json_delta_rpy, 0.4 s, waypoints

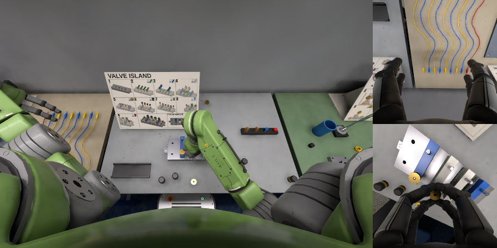R 311 -34 103, 0 0 -100, 57 -82 0, 0, tips 19 -4 147, 18 7 147, -18 6 146, -18 -5 147. L 402 576 252, 0 0 -100, 0 100 0, 126, tips 18 74 147, 18 -74 147, -18 -74 147, -18 74 147. Base. Head 0 62. Camera 96 2 755, 47 0 -88, 0 -100 0

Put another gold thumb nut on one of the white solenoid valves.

{"right": {"position": {"x": 0.2, "y": 2.3, "z": -5.3}, "thumb": {"thumb_x": -0.1, "thumb_y": 10.2, "thumb_z": -5.0}, "index": {"index_x": 0.0, "index_y": -15.1, "index_z": -7.0}, "middle": {"middle_x": 0.0, "middle_y": -14.1, "middle_z": -7.1}, "ring": {"ring_x": 0.0, "ring_y": 14.2, "ring_z": -7.1}}, "left": {"position": {"x": 0.0, "y": 0.0, "z": -0.1}}, "head": {"pan": 0.0, "tilt": -0.1}}
